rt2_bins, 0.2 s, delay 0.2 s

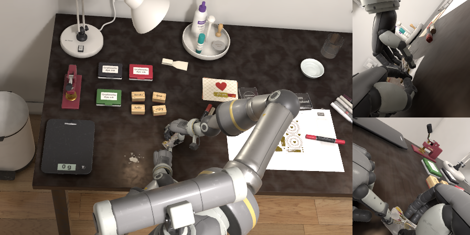R 519 -412 778, 8 12 -99, 98 18 10, 17, tips 13 25 104, 18 54 105, 3 54 105, -10 54 102, -23 55 92. L 489 -340 749, 33 -23 -92, -53 76 -38, 0, tips 27 -65 80, 24 -93 102, 5 -33 54, -8 -32 50, -18 -32 46. Camera -20 426 2360, 31 -48 -82, -72 -68 12

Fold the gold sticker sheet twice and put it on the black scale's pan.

0 126 128 128 127 137 128 173 128 126 128 128 130 128 128 130 128 128 130 128 128 130 128 128 128 128 128 128 128 255 128 128 128 128 128 128 128 128 128 128 128 128 128 128 128
